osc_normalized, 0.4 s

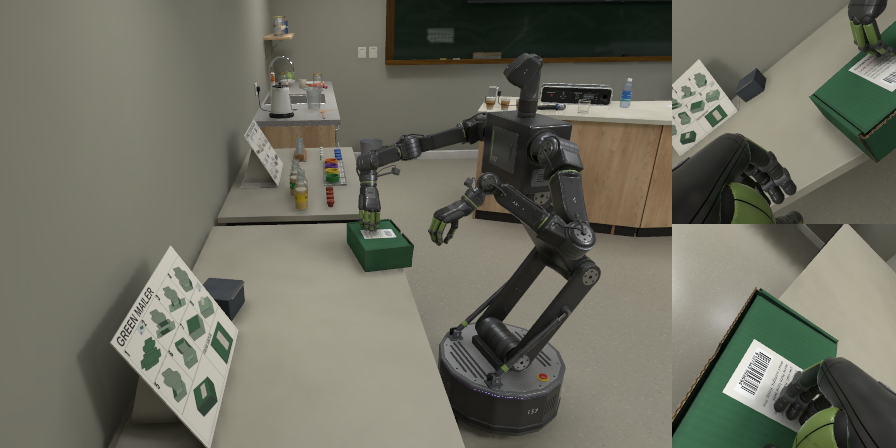R 572 -38 898, -2 -18 -98, 19 97 -18, 30, tips 15 24 124, 21 69 125, 4 70 125, -12 70 122, -27 72 110. L 444 249 944, 13 -1 -99, -98 14 -13, 14, tips 15 -32 124, 21 -62 125, 4 -61 125, -12 -62 122, -28 -64 109. Base. Camera 1143 1609 1610, -24 -90 -38, -97 26 -1

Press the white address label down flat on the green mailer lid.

[0.001, -0.004, 0.112, 0.004, 0.003, -0.009, -0.82, 0.000, -0.090, 0.000, -0.004, 0.158, -0.035, 0.003, 0.153, -0.020, 0.000, 0.093, -0.003, 0.002, 0.082, -0.003, -0.032, -0.323, -0.217, -0.046, -0.248, -0.019, 0.70, 0.000, 0.000, 0.000, 0.000, 0.000, 0.000, 0.000, 0.000, 0.000, 0.000, 0.000, 0.000, 0.000, 0.000, 0.000, 0.000, 0.000, 0.000]
